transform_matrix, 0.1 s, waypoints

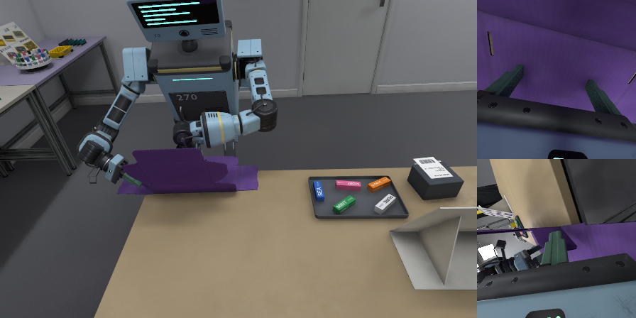R 547 -184 49, 24 80 -55, -15 -53 -83, 0. L 483 5 15, 1 0 -100, 0 -100 0, 110. Base. Camera 1389 281 782, -80 -7 -60, -4 100 -6
right matrix: 0.958 -0.152 0.242 0.547 -0.286 -0.533 0.796 -0.184 0.008 -0.832 -0.555 0.049; gripper: 0.000
left matrix: 1.000 0.005 0.009 0.483 0.005 -1.000 0.000 0.005 0.009 0.000 -1.000 0.015; gripper: 0.110
base: 0.000 0.000 0.000

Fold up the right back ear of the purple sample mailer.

right matrix: 0.959 -0.150 0.242 0.527 -0.285 -0.528 0.800 -0.128 0.008 -0.836 -0.548 0.053
left matrix: 1.000 0.007 0.023 0.482 0.007 -1.000 0.000 0.006 0.023 0.000 -1.000 0.005
